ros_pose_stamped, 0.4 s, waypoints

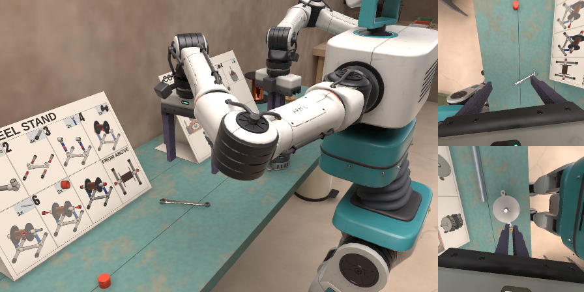R 295 42 146, -1 -1 -100, -98 20 1, 10. L 330 381 177, 0 0 -100, 99 13 0, 108. Base. Camera -172 991 618, 51 -73 -45, -82 -58 0
right_pose: {position: {x: 0.2954, y: 0.0417, z: 0.1459}, orientation: {x: 0.631, y: -0.776, z: -0.001, w: 0.006}}
right_gripper: {position: 0.0102}
left_pose: {position: {x: 0.3300, y: 0.3811, z: 0.1775}, orientation: {x: 0.660, y: 0.751, z: 0.000, w: 0.000}}
left_gripper: {position: 0.1085}
base: {forward: 0.0000, left: 0.0000, turn_left: 0.000}

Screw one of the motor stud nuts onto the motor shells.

right_pose: {position: {x: 0.3005, y: 0.0483, z: 0.1443}, orientation: {x: 0.648, y: -0.762, z: -0.001, w: -0.002}}
right_gripper: {position: 0.0074}
left_pose: {position: {x: 0.3298, y: 0.3807, z: 0.1777}, orientation: {x: 0.660, y: 0.752, z: 0.001, w: 0.000}}
